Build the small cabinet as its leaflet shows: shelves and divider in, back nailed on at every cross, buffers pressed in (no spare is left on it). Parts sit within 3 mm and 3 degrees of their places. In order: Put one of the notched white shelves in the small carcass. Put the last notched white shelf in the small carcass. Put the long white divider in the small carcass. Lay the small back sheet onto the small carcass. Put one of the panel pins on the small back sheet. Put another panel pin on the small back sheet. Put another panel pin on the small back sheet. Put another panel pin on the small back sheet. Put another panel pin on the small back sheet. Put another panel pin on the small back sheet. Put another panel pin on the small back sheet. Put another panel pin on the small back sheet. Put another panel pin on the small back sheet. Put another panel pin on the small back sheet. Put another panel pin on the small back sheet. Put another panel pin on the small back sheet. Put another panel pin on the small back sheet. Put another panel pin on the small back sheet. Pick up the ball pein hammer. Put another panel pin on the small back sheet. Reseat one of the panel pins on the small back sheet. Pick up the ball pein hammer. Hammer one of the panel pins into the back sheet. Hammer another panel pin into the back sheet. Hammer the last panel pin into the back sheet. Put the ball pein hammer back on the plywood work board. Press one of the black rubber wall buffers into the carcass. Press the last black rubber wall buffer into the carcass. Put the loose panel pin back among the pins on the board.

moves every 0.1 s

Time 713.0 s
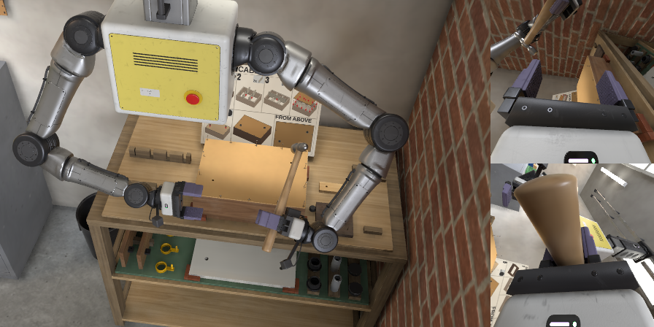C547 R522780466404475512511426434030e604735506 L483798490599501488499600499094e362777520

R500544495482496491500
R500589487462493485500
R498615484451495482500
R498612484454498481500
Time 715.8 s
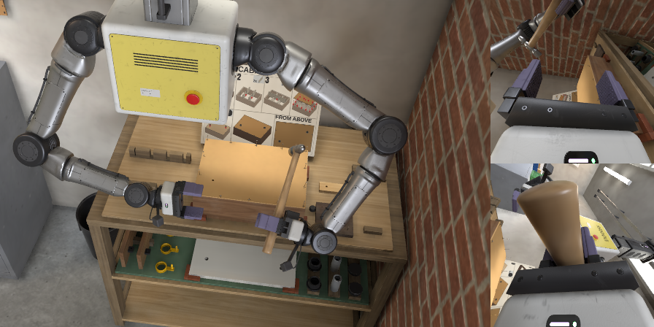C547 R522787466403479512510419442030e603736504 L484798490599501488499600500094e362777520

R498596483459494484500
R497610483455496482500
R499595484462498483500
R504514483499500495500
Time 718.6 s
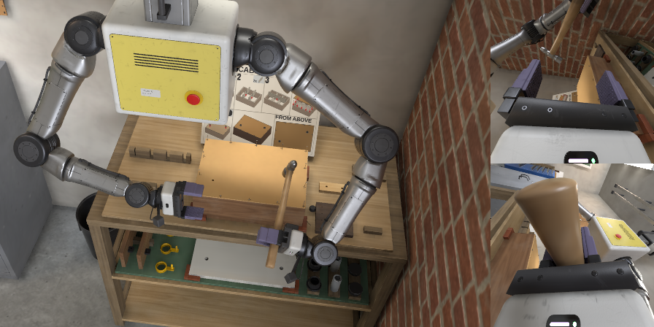C547 R523803462401490512506405468030e599744503 L484798490599501488499600500094e362777520

R496611481455498481500
R501551482482499489500
R505459481520499503500
R506399496541501513500
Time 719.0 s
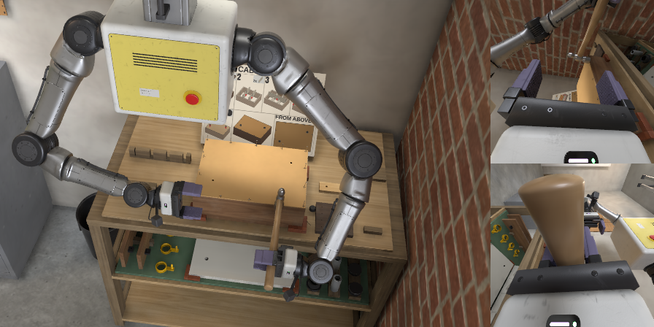C547 R522816456401500511498402481032e590753498 L483798490599501488499600500094e362777520

R503391524546504516500
R498411541540506514500
R497448530525504509500
R499480510
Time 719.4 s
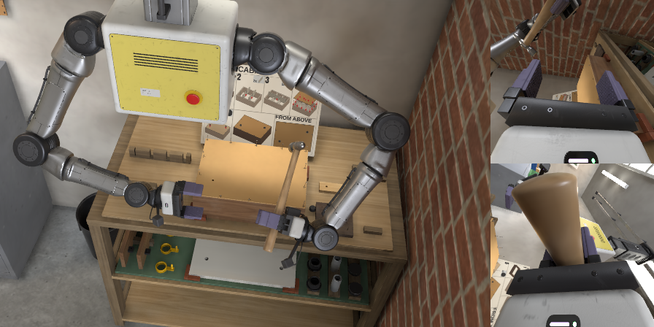C547 R523781467403477510511425435030e604734505 L484798490599501488499600500094e362777520

hold
hold
R500545495482496492500e487524497
R501590488462494485500
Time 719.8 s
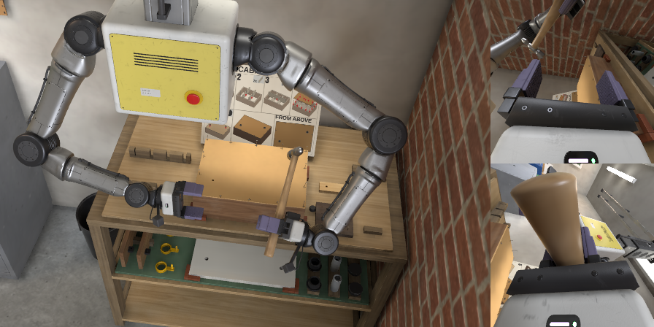C547 R523791465402483512509414450030e603737505 L484798490599501488499600500094e362777520

R498614485452495482500
R496612483455497481500
R500552482483499489500
R505460481520500503500
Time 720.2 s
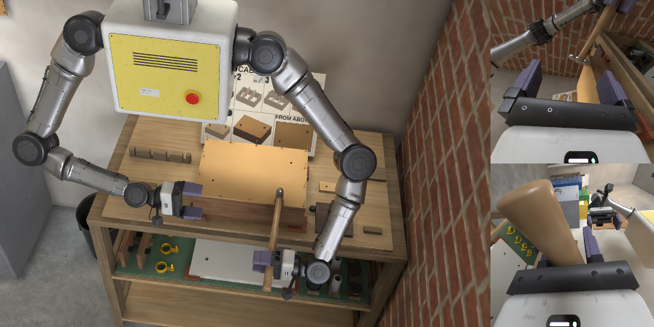C547 R522824460401504512495401492036e587757499 L483798490599501488499600500094e362777520

R507398496540501514500
R505388526545504516500
R500407543539505514500
R499446531523504509500
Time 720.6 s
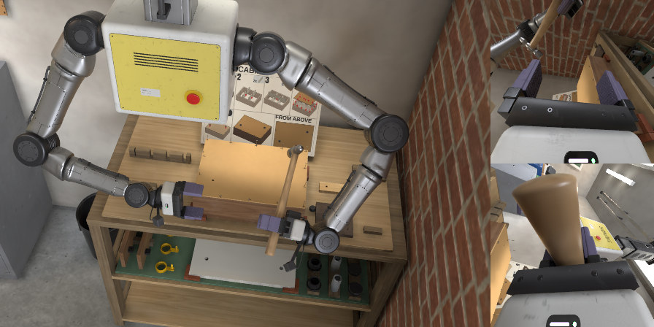C547 R523781468403478510511423437030e604735505 L484798490599501488499600500094e362777520

R500480510
hold
hold
R499544491483496492500e487525495
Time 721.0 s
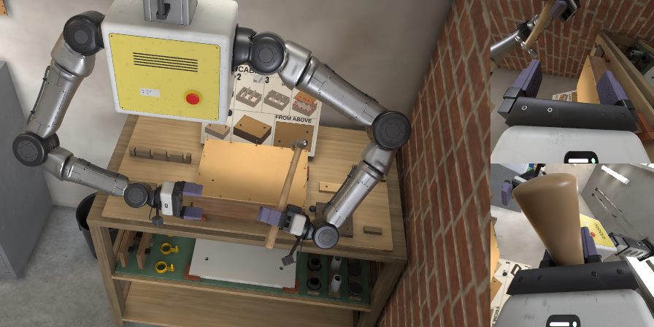C547 R523779468404475512512424436030e605733506 L483798490599501488499600499094e362777520

R498589481463493485500
R495614478452495482500
R495612480455498481500
R501552480482499489500
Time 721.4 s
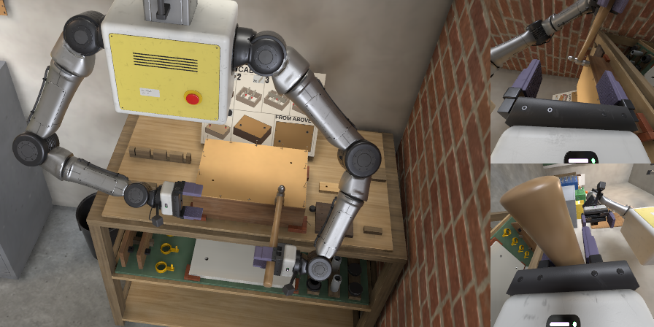C547 R522823460401504512495400496038e589755500 L483798490599501488499600500094e362777520

R506459478521499503500
R508398494541501513500
R506390525544504516500
R501410545537506514500
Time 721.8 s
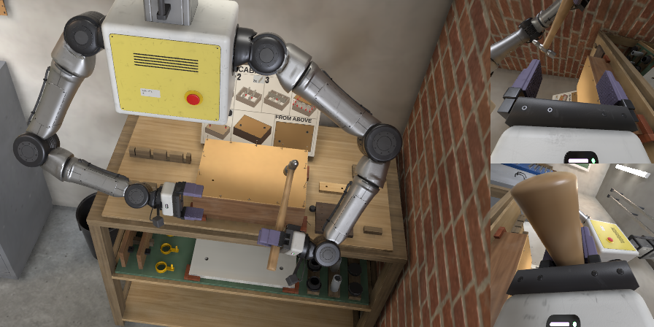C547 R524792459402486511507412454030e600741501 L484798489599501488499600499094e362777520

R498446534522504509500
R499478513509502504500
hold
R500499500502500500500
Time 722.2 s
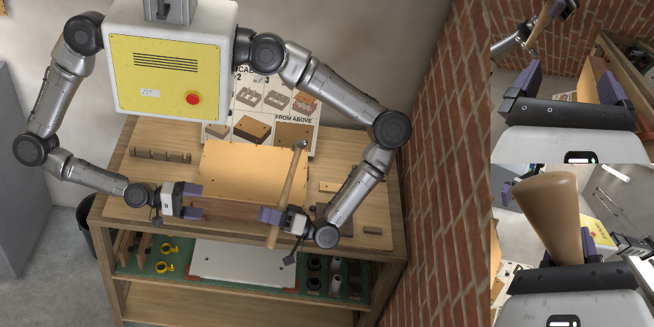C547 R523779468404475512512422438030e605733506 L483798489599501488499600499094e362777520

R499509499498499498500
R499548492480496492500e487526495
R497589485463494485500
R496611482455495482500
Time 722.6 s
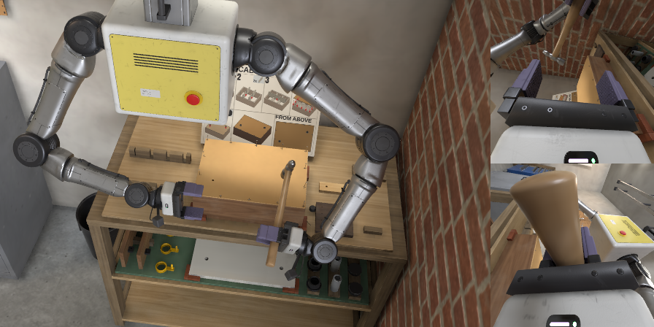C547 R523803464401491512506404474030e600743504 L484798490599501488499600500094e362777520

R496610481456497481500
R501542479486499491500
R507451478522500505500
R510398497540501514500
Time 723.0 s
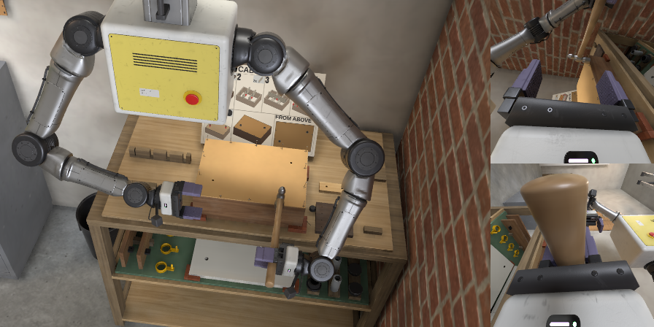C547 R523808456401495512502403476032e591752498 L483798490599501488499600500094e362777520

R507394529542504515500
R501412549536505513500
R498446536522504509500
R499478513509502504500
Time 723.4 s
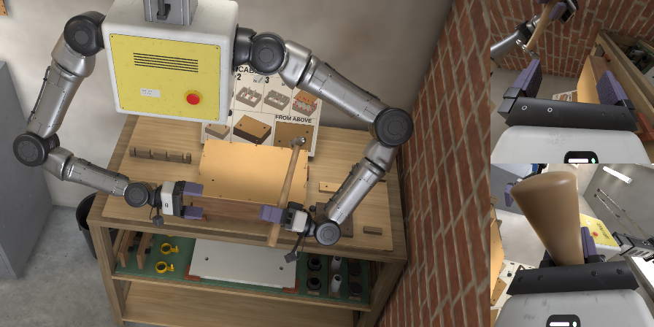C547 R524779470403476511512421439030e606732507 L484798490599501488499600500094e362777520

hold
hold
R498545491483496492500e487525495
R496590481463493485500
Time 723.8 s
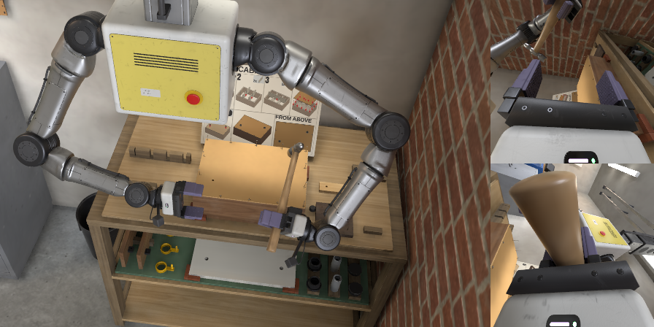C547 R524784469403480512511416447030e604735506 L484798490599501488499600500094e362777520

R493614476452495483500
R493611477455497481500
R499551477482499489500
R506459475520499503500
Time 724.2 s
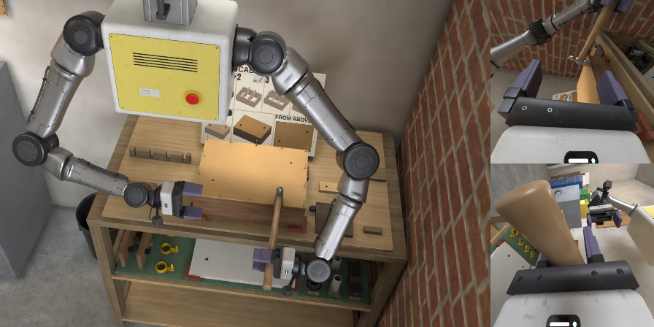C547 R522819459401503512496400494033e588756499 L483798490599501488499600500094e362777520

R509400494539501514500
R509393529543504516500
R504411553538506514500
R501447540523504509500
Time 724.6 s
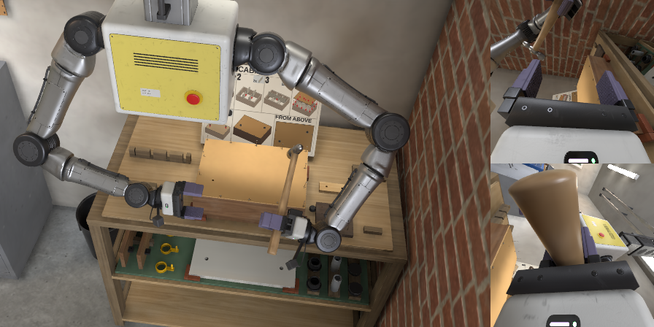C547 R524784467403480511511416446030e604734505 L484798490599501488499600500094e362777520

R500478515509502504500
hold
R500499499502500500500
hold
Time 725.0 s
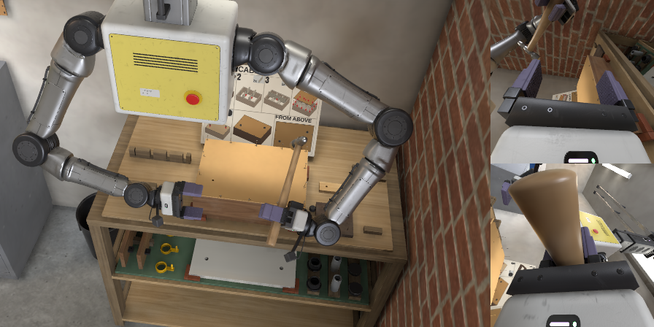C547 R525778471404475512514420441030e606732507 L483798490599501488499600500094e362777520

R500509498498499497500
R497549487482496491500e485528493
R494591478465494485500
R492615477455495482500
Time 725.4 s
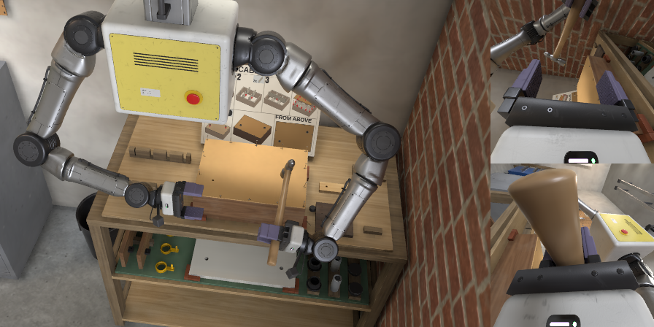C547 R524797466402487512508406467030e600742504 L484798490599501488499600499094e362777520

R494609479457498481500
R501531479492499492500
R507440480525500507500
R510394505541501515500
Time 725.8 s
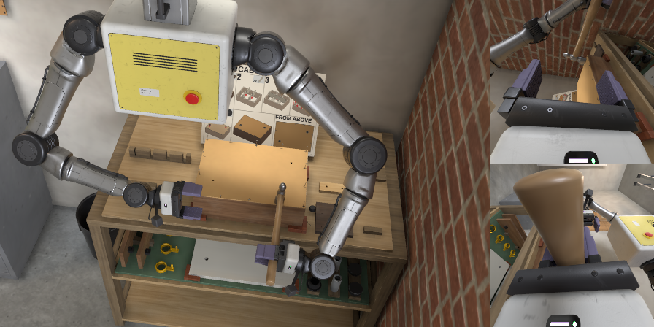C547 R523805457401493511503403474030e592750499 L483798490599501488499600500094e362777520

R506394538543505516500
R501420550534505512500
R499456530519503507500
R500485508
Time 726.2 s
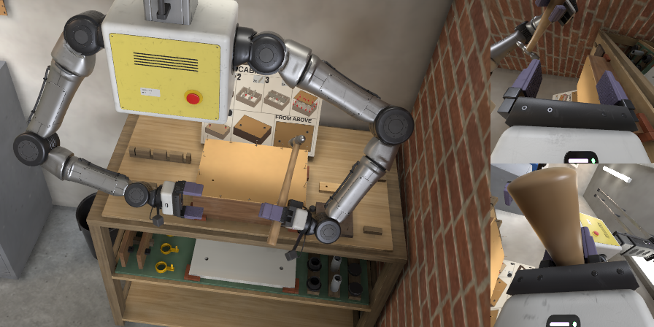C547 R524779471403477510513421440030e606731508 L484798490599501488499600500094e362777520

hold
R500500500
R500521496493499496500
R498563486475495490500e481535491
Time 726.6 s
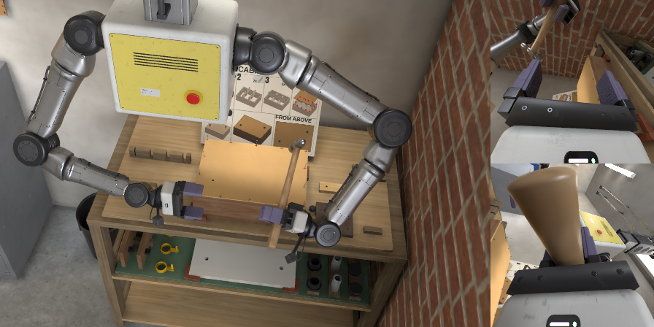C547 R525781471403477512512418444030e605732507 L484798490599501488499600500094e362777520

R495598477459494485500
R493611476454496482500
R495595476462498483500
R501514474499499494500
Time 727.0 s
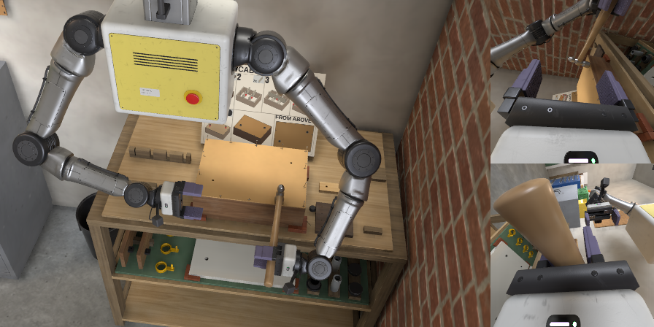C547 R522823461401505512495400498038e589755500 L483798490599501488499600500094e362777520

R507430477528500508500
R511391506541502515500e545445515
R509394542542504516500
R504423551532505512500
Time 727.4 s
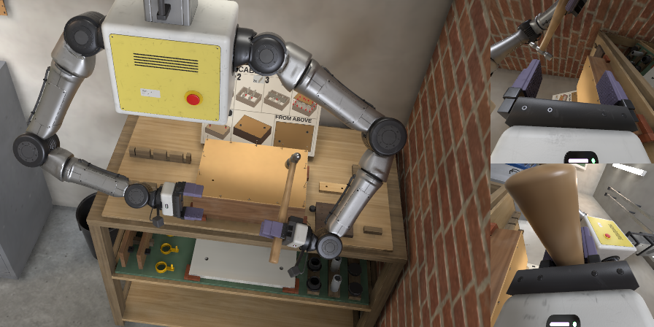C547 R525784467403480511511416447030e602737504 L484798490599501488499600500094e362777520

R501459529517503507500
R500487506
hold
hold
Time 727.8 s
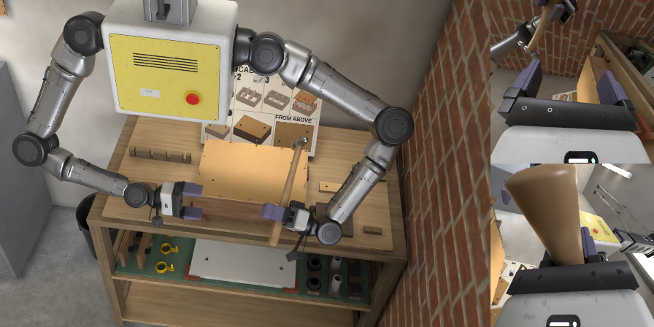C547 R525778470404475512514420442030e607731508 L483798489599501488499600499094e362777520

R498544491483496492500
R496590479463494485500
R492615474451495482500
R492611474454498481500
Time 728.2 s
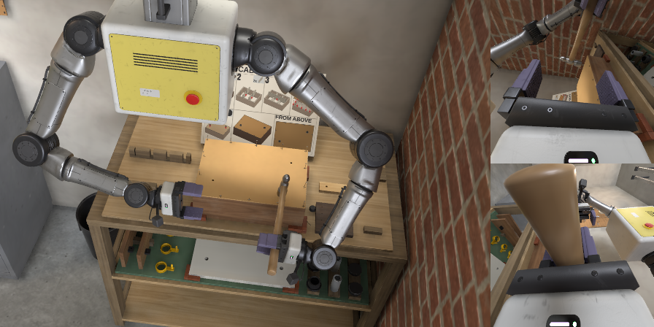C547 R523812463401498512502400495030e596747503 L483798490599501488499600499094e362777520

R499545474485499490500
R506452473521499505500
R511399497539500514500
R510395537544504516500
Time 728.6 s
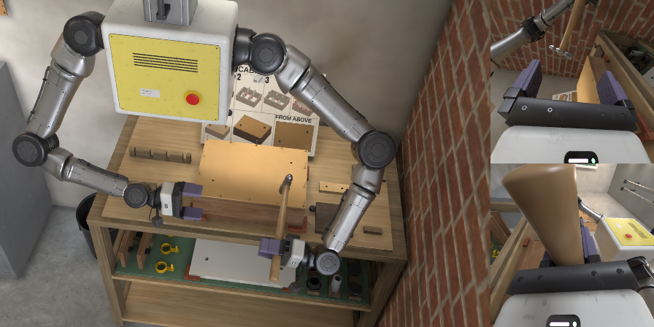C547 R525795458401488511507407465030e596745499 L484798489599501488499600499094e362777520

R505419555538506513500
R501455537522504508500
R500484511508502504500
hold
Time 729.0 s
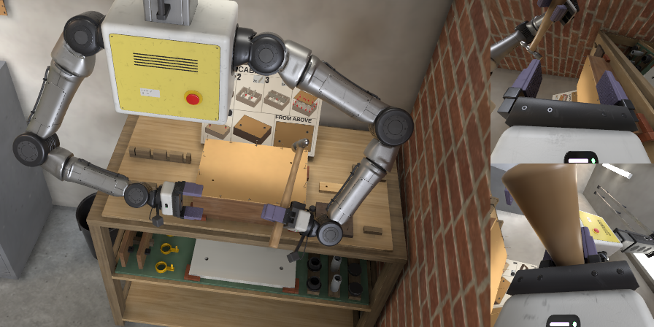C547 R526779471404475512514419442030e606731507 L483798489599501488499600499094e362777520

hold
R497542492482496492500e489523496
R494585482462493485500
R489612475450495481500
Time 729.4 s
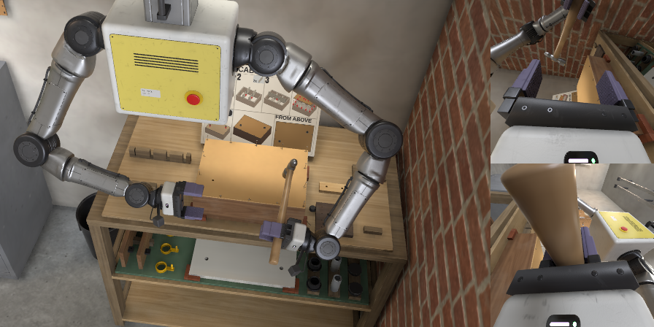C547 R525801466401490512507403478030e601741505 L484798490599501488499600500094e362777520

R490605473454497481500
R498530472490499492500
R506446474525500505500
R511431494540507503500
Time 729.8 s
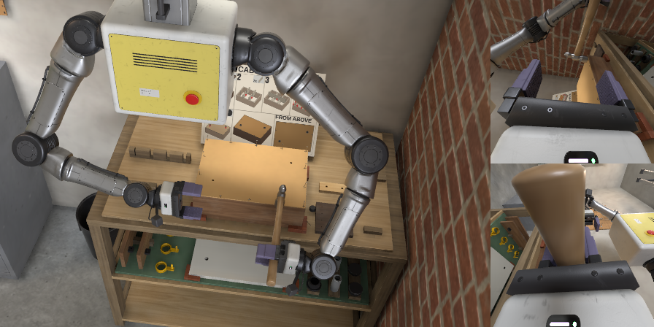C547 R524805456401495512502402478030e593749498 L483798490599501488499600499094e362777520

R509467522540517493500
R505499540536524486500
R504504541533525485500
R504503526523517489500
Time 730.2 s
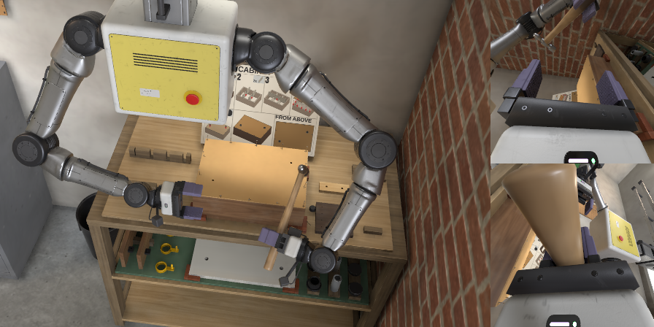C547 R527802470409500542472426439030e597741495 L483798490599501488499600500094e362777520

R503501510510508494500
hold
hold
R501512499482499508500e494512504
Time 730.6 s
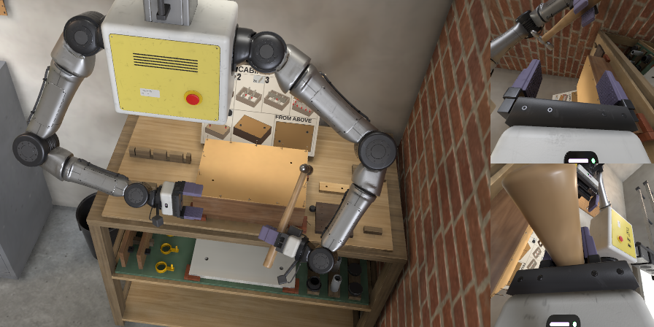C547 R527803471411501545469427439030e596740494 L483798490599501488499600500094e362777520

R501525497462500518500
R500535497450500524500
R499530495457500521500
R500506495493499503500
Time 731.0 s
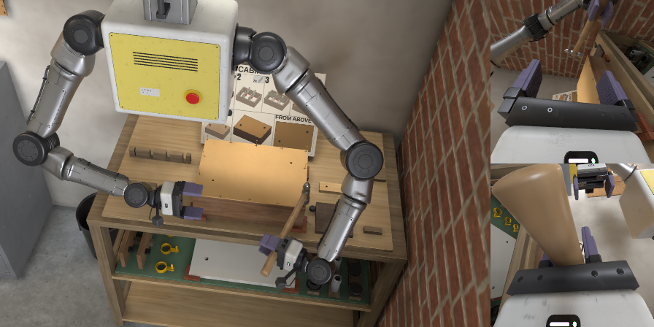C547 R527815469410500545496400492033e589751495 L483798490599501488499600499094e362777520

R501479496527500486500
R502451504545500478500
R502436512547500477500
R502453513530500485500
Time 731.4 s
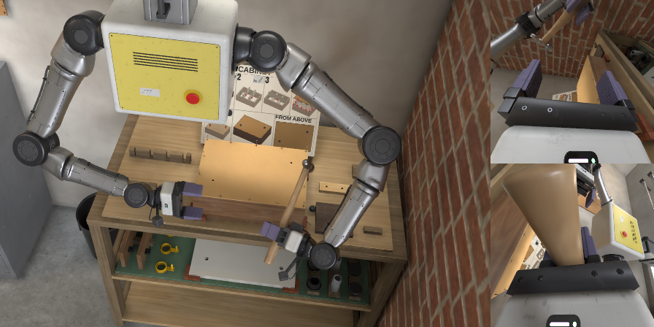C547 R527798471410501544472422445030e598737496 L483798490599501488499600499094e362777520

R501480507512500494500
hold
hold
R501525496482500509500e489522498
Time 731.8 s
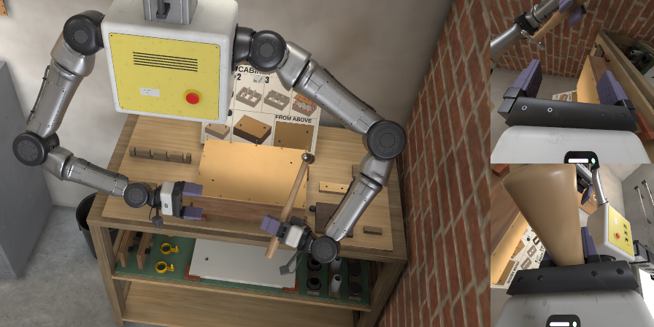C547 R527794472410500544470427439030e601734497 L483798490599501488499600500094e362777520

R501551492462500518500
R497568493451500524500
R496562493455499521500
R498520493489500504500
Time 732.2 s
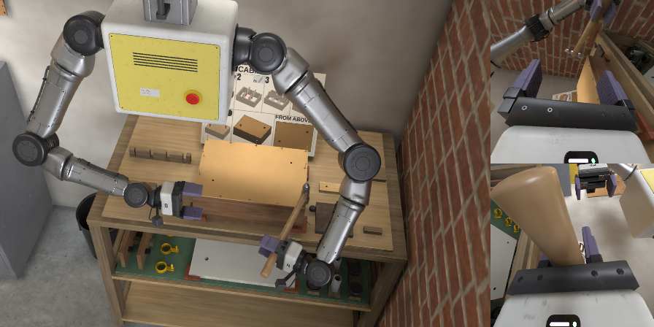C547 R527816470410499544496401490034e588752495 L483798490599501488499600500094e362777520

R500467492523500488500
R505415503544503489500
R510384517553505499500
R510408520540505505500
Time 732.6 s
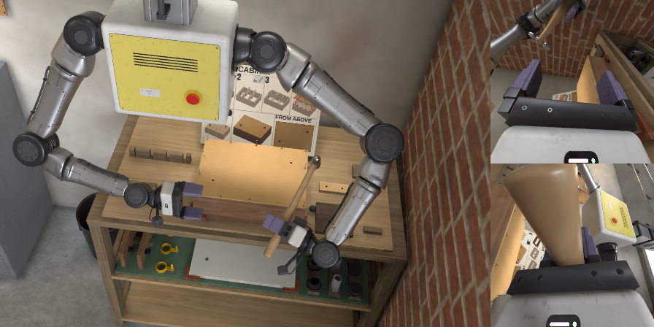C547 R529783472412481544485423438030e600736497 L484798490599501488499600499094e362777520

R505457511
R500491502504501502500
R499499499
hold
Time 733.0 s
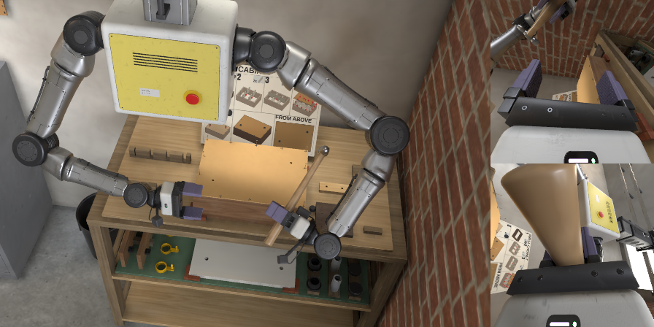C547 R529778473414475544487427433030e603732499 L483798490599501488499600500094e362777520

R501503500501499498500
R499535495485497498500e490519496
R497578489464494498500
R494608488451495499500
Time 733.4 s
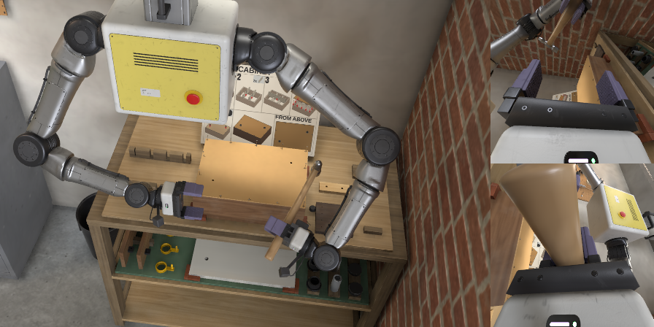C547 R529799471411489545492408462030e598740497 L484798490599501488499600499094e362777520

R493615489449498498500
R494564490474500497500
R496474488516500496500
R502406496543501498500
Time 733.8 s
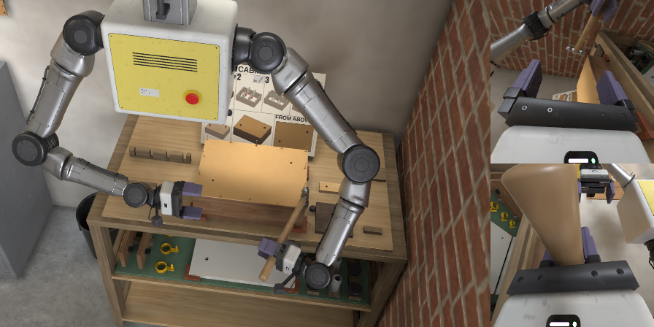C547 R526810466411497545491404475031e587752493 L483798490599501488499600500094e362777520

R510383514553504498500
R511403526546506499500
R506447519526504500500
hold
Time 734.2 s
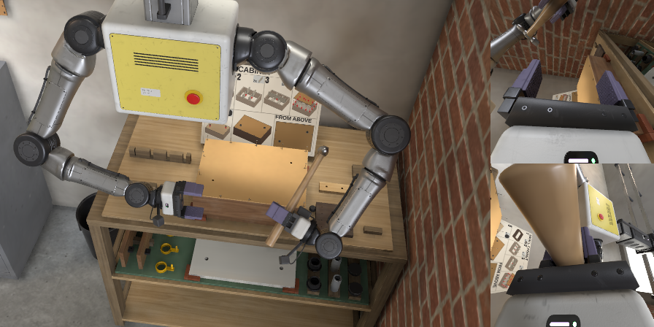C547 R530779473413476543486427432030e603732499 L484798490599501488499600500094e362777520

R499498499
hold
R501520498492498498500e495512499
R499562493472495499500
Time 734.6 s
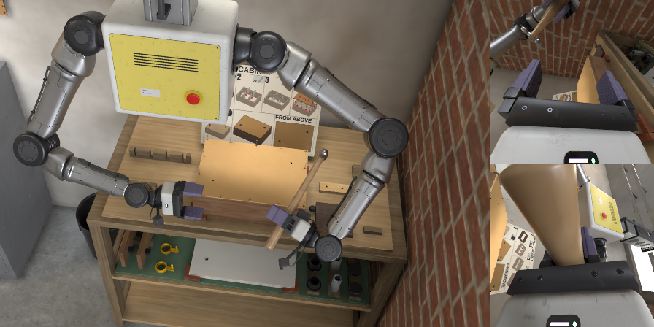C547 R530784472413479544489421440030e602733499 L484798490599501488499600500094e362777520

R495599489456494499500
R493614489450497499500
R494594490459499497500
R497510489498500496500
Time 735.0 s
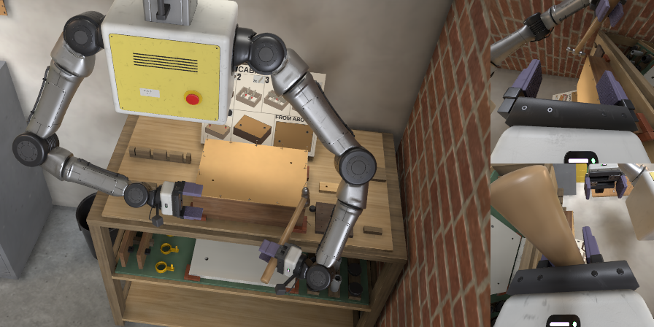C547 R527823468411505545490401491036e586754493 L483798490599501488499600499094e362777520

R501425490530500499500
R508384506548502500500e548442516
R512389525550506499500
R509430526533505500500
